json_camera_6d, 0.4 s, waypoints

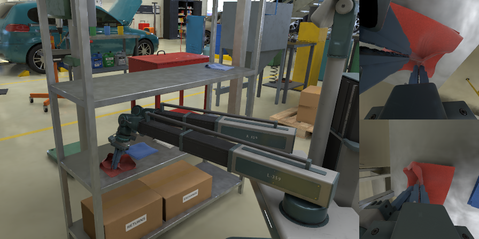R -306 180 1445, -43 90 -8, 57 34 75, 2. L -317 226 1400, -30 93 19, 89 35 -30, 2. Camera 1280, 3 -94 -34
{"right": {"position": [-0.306, 0.180, 1.445], "rotation": [-0.703, -0.271, 0.657, 0.569, 0.339, 0.749], "gripper": 0.002}, "left": {"position": [-0.317, 0.226, 1.400], "rotation": [0.345, -0.080, 0.935, 0.888, 0.351, -0.297], "gripper": 0.002}}

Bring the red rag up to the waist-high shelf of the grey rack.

{"right": {"position": [-0.306, 0.179, 1.445], "rotation": [-0.702, -0.271, 0.658, 0.571, 0.338, 0.748], "gripper": 0.000}, "left": {"position": [-0.316, 0.224, 1.399], "rotation": [0.335, -0.056, 0.940, 0.880, 0.375, -0.291], "gripper": 0.000}}
